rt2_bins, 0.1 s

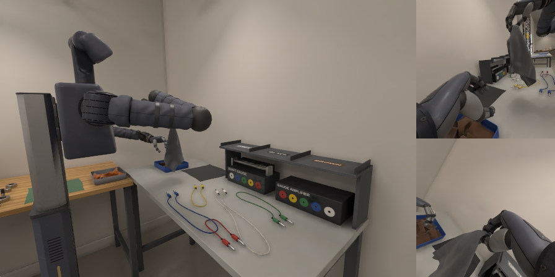R 482 63 373, 43 25 -87, 75 44 50, 0, tips 15 45 122, 21 56 125, 5 55 125, -12 51 122, -28 53 109. L 485 297 167, -1 -73 -69, -69 50 -52, 40, tips 15 -19 125, 21 -74 126, 4 -75 125, -12 -75 122, -28 -77 109. Base. Camera -33 -955 432, 58 80 -15, 81 -59 -2

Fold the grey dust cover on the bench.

0 128 128 128 128 128 128 255 128 128 128 128 128 128 128 128 128 128 128 128 128 128 128 127 125 128 121 137 133 149 128 128 128 128 128 128 128 128 128 128 128 128 128 128 128 128 128 128
